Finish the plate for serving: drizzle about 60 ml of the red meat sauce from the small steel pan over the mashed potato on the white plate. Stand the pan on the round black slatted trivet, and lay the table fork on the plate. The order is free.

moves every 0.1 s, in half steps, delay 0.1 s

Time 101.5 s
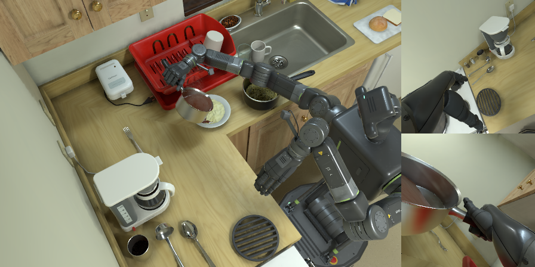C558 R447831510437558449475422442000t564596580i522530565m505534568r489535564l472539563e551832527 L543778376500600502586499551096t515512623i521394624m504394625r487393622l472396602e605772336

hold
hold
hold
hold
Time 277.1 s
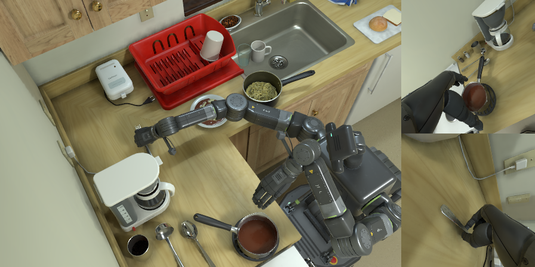C558 R418868465479586547408498462000t515536624i516555625m507543572r490540564l479539558e519836487 L543807376500600501586499551096t515512623i521394624m504394625r487393622l472396602e601797332

Rt501508498m500500497r500500497l500500498
Ri501494498m500500497l500500498
Rt500503500i501496499m500500497r500501497l500501498
Rt499497501i499503501m499500500r500501501l500500501
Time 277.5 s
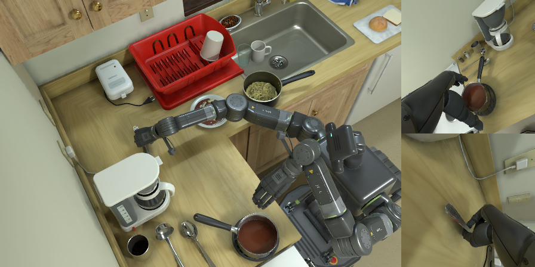C558 R418868465479586547408498462000t516540623i517552625m507543569r490540561l479539555e519836486 L543807376500600501586499551096t515512623i521394624m504394625r487393622l472396602e601797332

Rt500501500i500499500m500500505r500500505l500500504
Rt500502499i500498499m500500503r500500503l500500503
Rt500504499i501496499m500501501r500501500l501500500
Rm500501498r500501498
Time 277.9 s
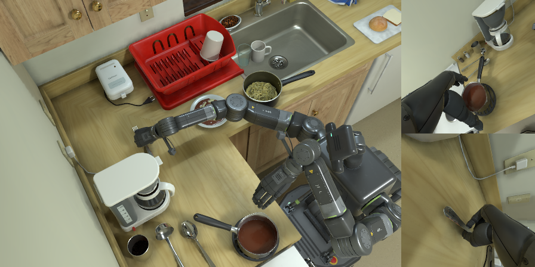C558 R418868465479586547408498462000t515539624i517552625m506543571r490540564l478540558e519836486 L543807376500600501586499551096t515512623i521394624m504394625r487393622l472396602e601797332

Rm500500498r500501498l501500498
Rm500500498
Rr500500499
hold
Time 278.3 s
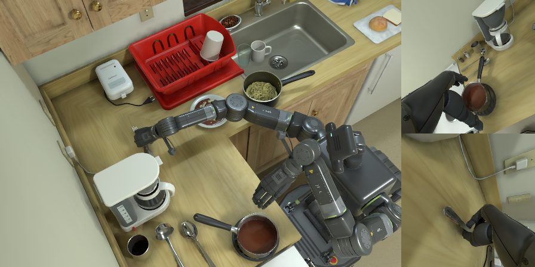C558 R418868465479586547408498462000t515540624i517552625m506544569r490541562l479540556e519836486 L543807376500600501586499551096t515512623i521394624m504394625r487393622l472396602e601797332

hold
hold
hold
hold
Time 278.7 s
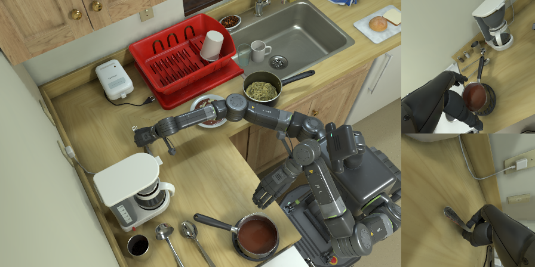C558 R418868465479586547408498462000t515540624i517552625m506544569r490541561l479540555e519836486 L543807376500600501586499551096t515512623i521394624m504394625r487393622l472396602e601797332

hold
hold
hold
hold
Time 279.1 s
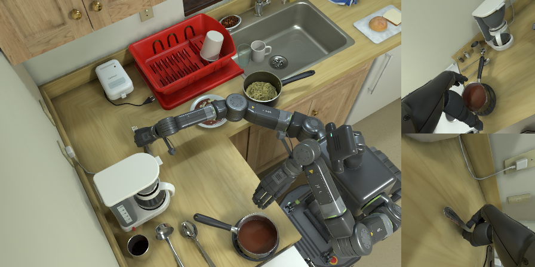C558 R418868465479586547408498462000t515540624i517552625m506544569r490541561l479540555e519836486 L543807376500600501586499551096t515512623i521394624m504394625r487393622l472396602e601797332

hold
hold
hold
hold
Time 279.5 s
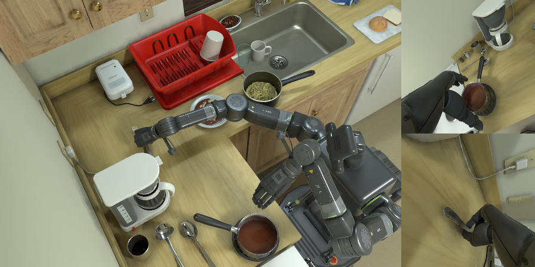C558 R418868465479586547408498462000t515540624i517552625m506544569r490541561l479540555e519836486 L543807376500600501586499551096t515512623i521394624m504394625r487393622l472396602e601797332

hold
hold
hold
hold
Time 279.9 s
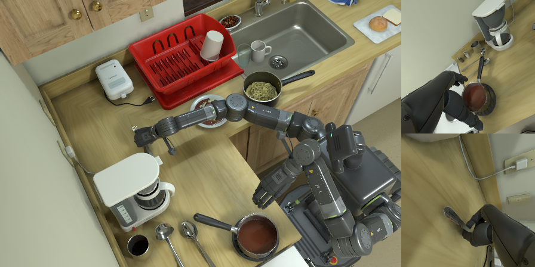C558 R418868465479586547408498462000t515540624i517552625m506544569r490541561l479540555e519836486 L543807376500600501586499551096t515512623i521394624m504394625r487393622l472396602e601797332

hold
hold
hold
hold
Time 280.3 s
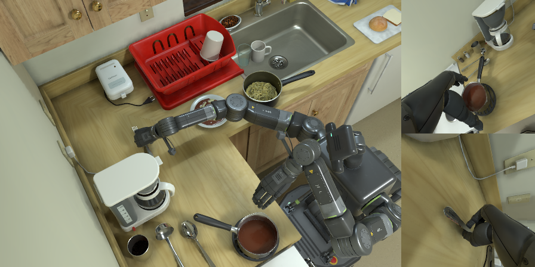C558 R418868465479586547408498462000t515540624i517552625m506544569r490541561l479540555e519836486 L543807376500600501586499551096t515512623i521394624m504394625r487393622l472396602e601797332

hold
hold
hold
hold
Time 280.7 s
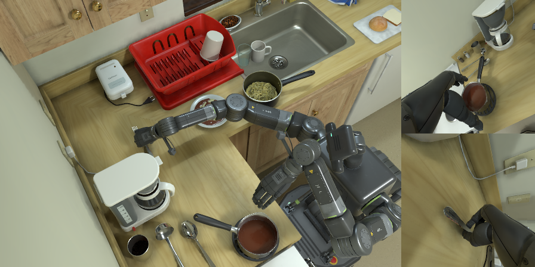C558 R418868465479586547408498462000t515540624i517552625m506544569r490541561l479540555e519836486 L543807376500600501586499551096t515512623i521394624m504394625r487393622l472396602e601797332

hold
hold
hold
hold
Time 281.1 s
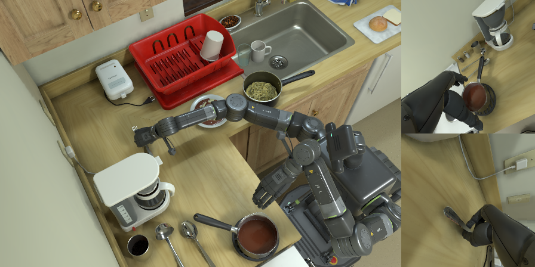C558 R418868465479586547408498462000t515540624i517552625m506544569r490541561l479540555e519836486 L543807376500600501586499551096t515512623i521394624m504394625r487393622l472396602e601797332

hold
hold
hold
R504494500
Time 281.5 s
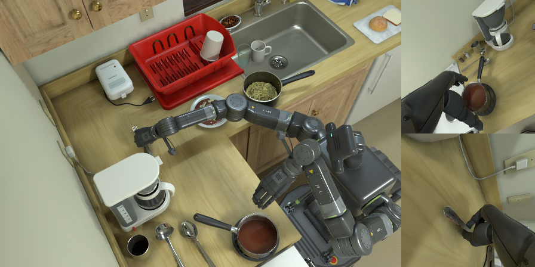C558 R418868465479586547408498462000t515540624i517552625m506544569r490541561l479540555e519836486 L543807376500600501586499551096t515512623i521394624m504394625r487393622l472396602e601797332

hold
R507492500
R509492499500502500500
R512492500498504501500
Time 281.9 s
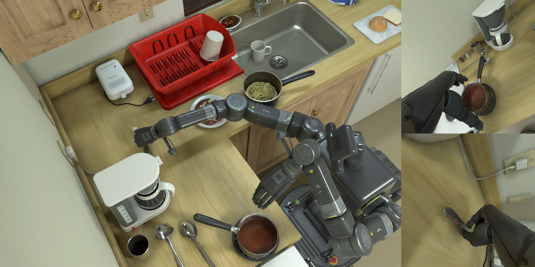C558 R418868465479586547408498461000t515540624i517552625m506544568r490541561l479540555e520836487 L543807376500600501586499551096t515512623i521394624m504394625r487393622l472396602e601797332

R512494500500504500500
R514496501500506500500
R516496500500506500500
R516496500500506500500
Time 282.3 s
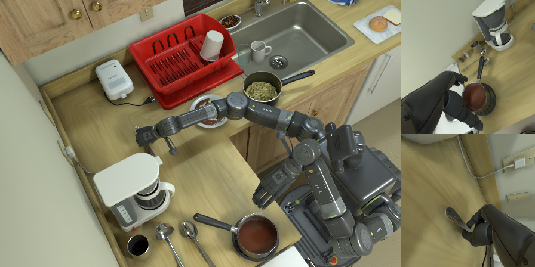C558 R420867465480586547406498465000t515540624i517552625m506544568r490541561l479540555e520836489 L543807376500600501586499551096t515512623i521394624m504394625r487393622l472396602e601797332

R519496501500506500500
R521496500500508500500
R521496500500508500500
R520494498500508500500
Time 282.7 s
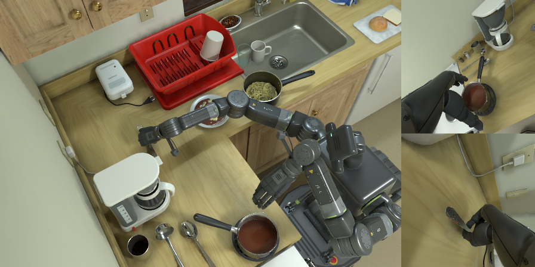C558 R424867465483586548405498470000t515540624i517552625m506544568r490541561l479540555e521836491 L543807376500600501586499551096t515512623i521394624m504394625r487393622l472396602e601797332

R521494500500508500500
R521496500500508500500
R522496501500508500500
R523496500500508500500
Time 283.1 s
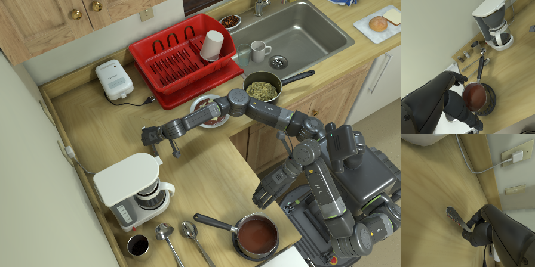C558 R427867465485586549403498475000t515540624i517552625m506544568r490541561l479540555e522835493 L543807376500600501586499551096t515512623i521394624m504394625r487393622l472396602e601797332

R523496500500510500500
R523498500500510500500
R522498501502510499500
R524498502502508499500
